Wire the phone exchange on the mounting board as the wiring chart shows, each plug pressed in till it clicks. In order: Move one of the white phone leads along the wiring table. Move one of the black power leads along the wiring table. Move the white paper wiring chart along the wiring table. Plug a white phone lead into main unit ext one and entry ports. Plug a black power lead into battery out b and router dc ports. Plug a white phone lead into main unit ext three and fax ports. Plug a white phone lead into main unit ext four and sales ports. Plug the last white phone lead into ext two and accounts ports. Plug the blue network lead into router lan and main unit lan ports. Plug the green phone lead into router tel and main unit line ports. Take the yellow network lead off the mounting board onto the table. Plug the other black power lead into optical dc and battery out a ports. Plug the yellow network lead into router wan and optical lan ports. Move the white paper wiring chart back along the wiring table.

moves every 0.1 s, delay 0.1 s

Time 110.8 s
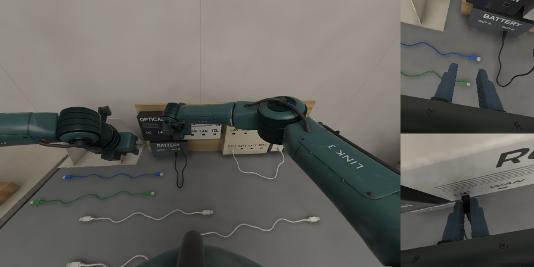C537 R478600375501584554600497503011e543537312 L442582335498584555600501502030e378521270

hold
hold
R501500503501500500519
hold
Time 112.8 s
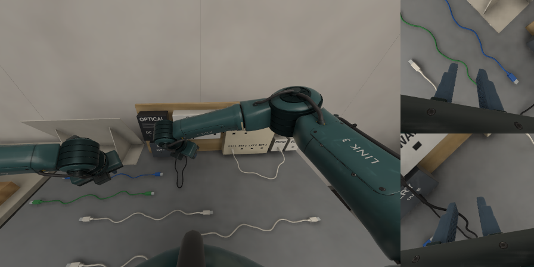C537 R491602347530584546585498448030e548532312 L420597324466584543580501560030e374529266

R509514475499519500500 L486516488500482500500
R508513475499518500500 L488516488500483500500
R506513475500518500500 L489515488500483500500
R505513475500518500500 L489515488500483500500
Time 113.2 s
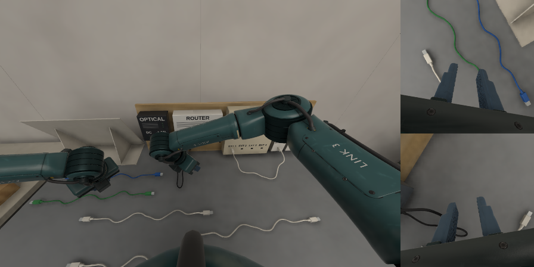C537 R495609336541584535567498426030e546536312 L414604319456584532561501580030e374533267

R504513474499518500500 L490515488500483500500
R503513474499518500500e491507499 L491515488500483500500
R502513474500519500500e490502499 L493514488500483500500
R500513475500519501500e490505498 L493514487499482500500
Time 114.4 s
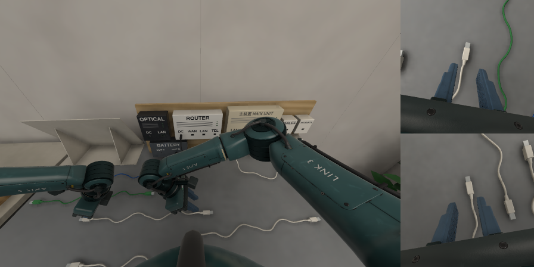C537 R496623308554584500503498400030e538548310 L405620305446584498499501600030e376541271

hold
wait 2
R504507499500501501500 L495507499500499500500
R509515498 L489515497
R513520498 L485520497
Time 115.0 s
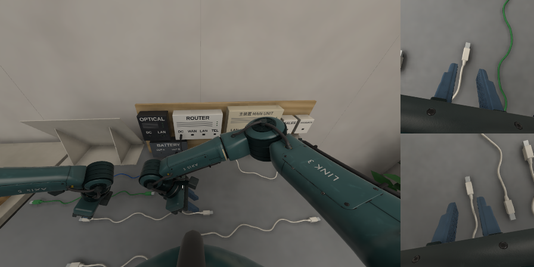C537 R497624308553585500503498400030e539549311 L404622305446584498498501600030e376541271

R514522498 L485522498
R514521500 L487522498e497512493
R512518500 L489519498
R509514500 L491514499
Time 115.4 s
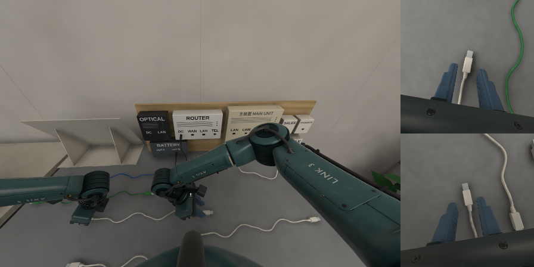C537 R502633307553585500503498400030e543553311 L397631304446584498498502600030e374545268

R505510500 L494510500
R502505499 L497506500
R501502499
hold
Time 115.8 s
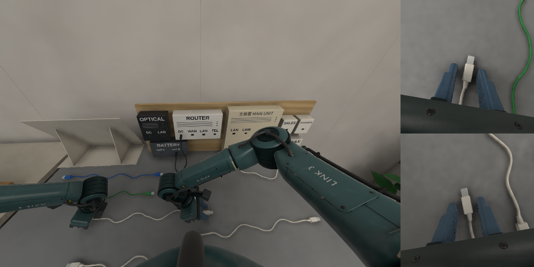C537 R505638307553585500503498400030e545555311 L395636304446584498498501600030e374547267

hold
L500500500500499500500
hold
R500500500500500500470 L500500500500500500470
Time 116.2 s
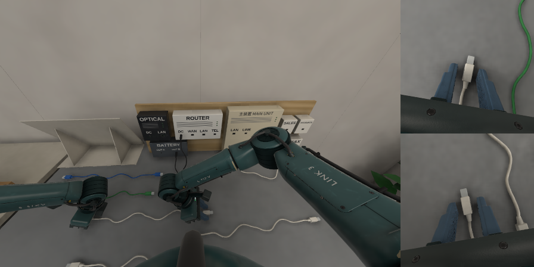C537 R505638307553585500503498400030e545556311 L395636304446584497497501600030e374547267

hold
hold
hold
hold
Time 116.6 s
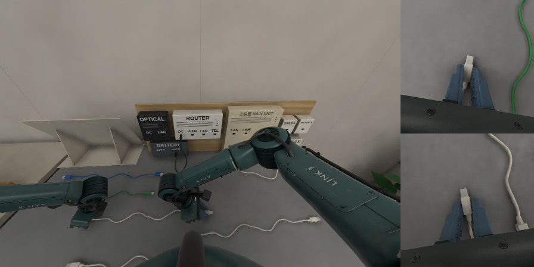C537 R505638307553585500503498400012e545556311 L395636304446584497497501600012e374547267

hold
R500493501 L500493500
R500481501500499500500 L501481501500501500500
R500469501500496500500 L501468501500504500500
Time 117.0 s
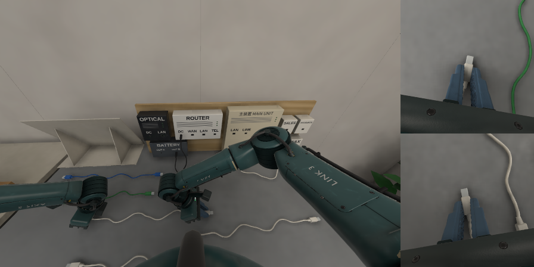C537 R505637307553585500503498400011e545555311 L395635304446584497497501600012e374547267

R500462501500490500500 L501458501500508500500
R502463502500485499500 L507458503500513500500
R504470504500483499500 L519469508500516500500
R510479508500483499500 L531482512500518501500e509492519
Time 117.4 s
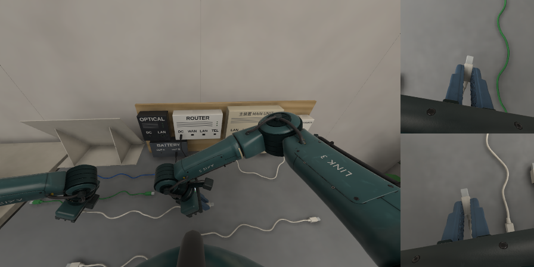C537 R506622307552585508517499401011e547545312 L396618305446584504510501600012e370542260

R518489513500482500500 L541493515500519501500e515493533
R523496515500482500500 L546498517500519500500
R526498515499482500500 L548499517500519500500
R526499515499482500500 L549500517500518500500
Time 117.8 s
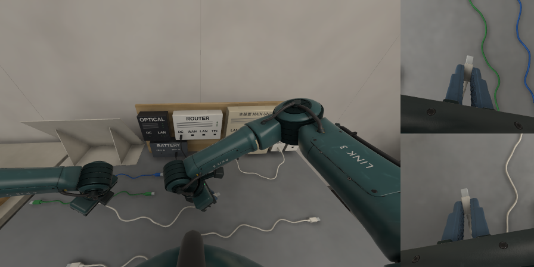C537 R513617312548585522543499410011e555538313 L413614311449584519537501593012e376540272

R527500516500482500500 L549500517500518499500
R527500515500482500500 L549500516500519499500
R526499515500482500500 L550500516500519500500e532499531
R525500515500482500500 L549501516500518500500e535498529
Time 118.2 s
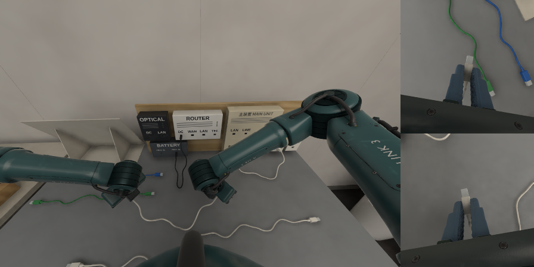C537 R525616318541585534566498425011e570533311 L435614318456584533561501579012e389541288

R525500515500482500500 L549500516500519500500
R525500515500482500500 L548499516500519499500
R525500515500482500500 L549499515500519499500
R525501515500482500500e543503480 L549499515500518500500
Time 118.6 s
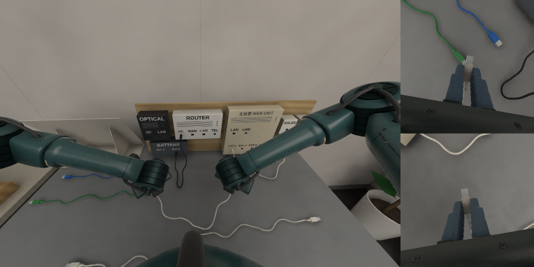C537 R536616324530585543584498446011e585528306 L457613324467584544581501559012e404539299

R526500514501482500500e549512474 L550500515500518500500
R527500514500482500500e548517469 L550501514500519500500
R526500514500482500500e546517465 L550500514500519499500
R524500514501482500500e539514465 L549499515500518499500
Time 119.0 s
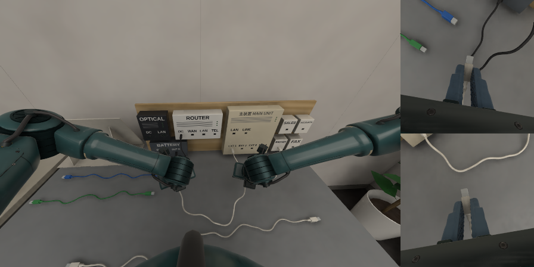C537 R548616331517585550596498471011e606532295 L480613330480584551594502534012e420540305

R523501513501483500500e531510467 L546500515500517500500
R520500512500485500500e523507472 L540500513500515500500
R516499510500488499500e517506478 L530500510500512499500
R510499506500492499500e510505486 L518499507500508499500
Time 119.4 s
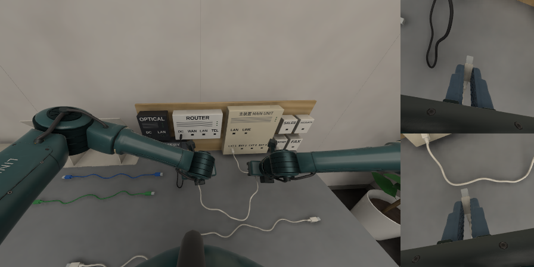C537 R558616336503585553600498496011e620536281 L500613336493584554600502509012e432540308

R505500502 L507499503
hold
hold
hold
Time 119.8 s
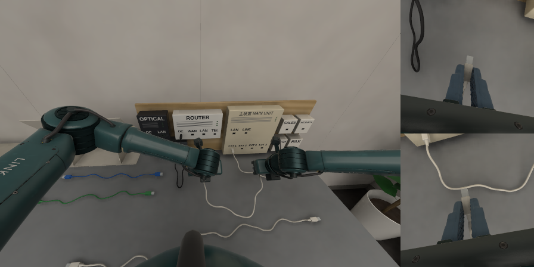C537 R561616338500585553600498503011e622537277 L505613338498584554600501502012e435540308

B500499500
B500496500
B500491500
B500487500
B500483500
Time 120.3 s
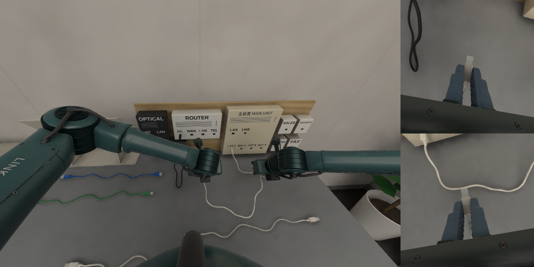C537 R561616338501585553600497503011e623537277 L505613338498584554600501502012e435540308

B500479500
B500475500
B500472501
B500470501
